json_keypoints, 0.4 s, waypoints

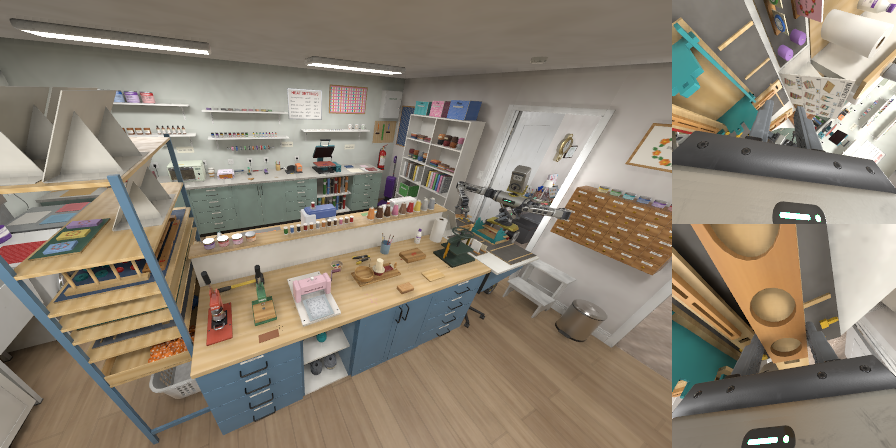R 314 -281 96, -26 12 -96, -37 -93 -1, 56. L 485 90 289, 31 -63 -71, 51 -52 69, 30. Base. Camera 2803 784 1199, -50 -71 -49, -84 55 5
{"right": {"points": [344.9, -295.4, 211.4, 327.8, -245.8, 97.0, 299.3, -316.5, 96.0]}, "left": {"points": [447.8, 166.1, 374.3, 497.5, 77.0, 306.4, 472.0, 102.8, 272.2]}, "base": [0.0, 0.0, 0.000]}

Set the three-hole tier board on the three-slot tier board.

{"right": {"points": [307.9, -198.3, 283.3, 315.5, -146.0, 170.5, 267.3, -191.3, 165.8]}, "left": {"points": [447.8, 166.0, 374.6, 497.4, 77.0, 306.6, 471.8, 102.8, 272.4]}}
